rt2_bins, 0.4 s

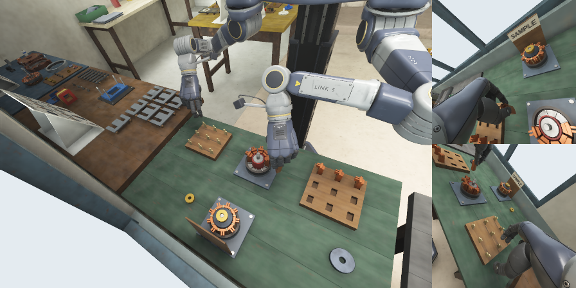R 346 -296 929, 0 0 -100, 87 50 0, 52, tips 15 14 124, 24 81 126, 6 81 125, -10 40 66, -21 39 59. L 461 73 934, -4 7 -100, -90 -44 0, 0, tips 16 -37 124, 16 -57 125, 7 -45 63, -10 -43 56, -22 -42 51. Base. Camera 780 165 1441, -46 -45 -77, -53 83 -17

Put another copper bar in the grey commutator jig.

0 128 128 128 128 128 128 118 128 128 128 128 128 128 128 128 128 128 128 128 128 128 128 135 84 129 131 128 143 255 128 128 128 128 128 128 128 128 128 128 128 128 128 128 128 128 128 128
